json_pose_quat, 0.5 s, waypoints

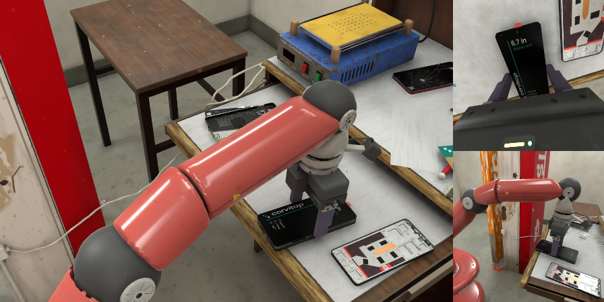R 662 86 25, -1 0 -100, -16 -99 0, 72. Camera 264 -279 649, 39 62 -68, 84 -54 0
{"arm": {"position": [0.662, 0.086, 0.025], "rotation": [0.002, 0.997, -0.081, -0.005], "gripper": 0.072}}

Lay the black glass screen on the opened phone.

{"arm": {"position": [0.661, 0.085, 0.023], "gripper": 0.069}}
